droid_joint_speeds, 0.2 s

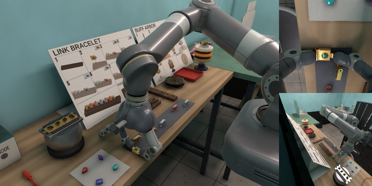R joints 33 73 90 132 -106 94 72, 385 224 9, 2 0 -100, 100 -4 2, 28, tips 0 -28 158, 30 124 157, 0 24 160, -30 125 157. Torso joints 705. Camera 79 600 473, 54 -69 -48, -79 -61 0

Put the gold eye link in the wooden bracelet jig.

[0.00, 0.00, -0.01, 0.00, 0.00, 0.00, 0.00, 0.92, 0.000, 0.013, -0.005, 0.000, -0.028, 0.023, 0.000, -0.018, -0.011, 0.000, -0.030, 0.025, 0.000]
